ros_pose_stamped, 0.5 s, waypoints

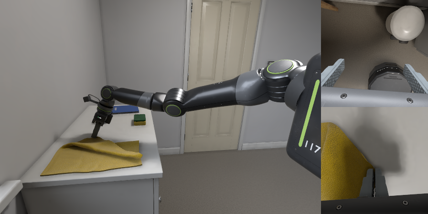R 729 -521 968, 41 6 -91, -1 -100 -7, 3. L 641 234 894, 0 0 -100, 0 -100 0, 110. Camera 515 220 1328, -11 -95 -30, -99 12 1
right_pose: {position: {x: 0.7294, y: -0.5209, z: 0.9678}, orientation: {x: -0.977, y: 0.013, z: -0.210, w: 0.031}}
right_gripper: {position: 0.0026}
left_pose: {position: {x: 0.6409, y: 0.2341, z: 0.8940}, orientation: {x: -1.000, y: 0.000, z: 0.001, w: 0.001}}
left_gripper: {position: 0.1100}

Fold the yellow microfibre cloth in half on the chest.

right_pose: {position: {x: 0.7359, y: -0.5030, z: 1.0062}, orientation: {x: -0.975, y: 0.044, z: -0.214, w: 0.042}}
right_gripper: {position: 0.0038}
left_pose: {position: {x: 0.6412, y: 0.2341, z: 0.8938}, orientation: {x: -1.000, y: 0.000, z: 0.001, w: 0.001}}
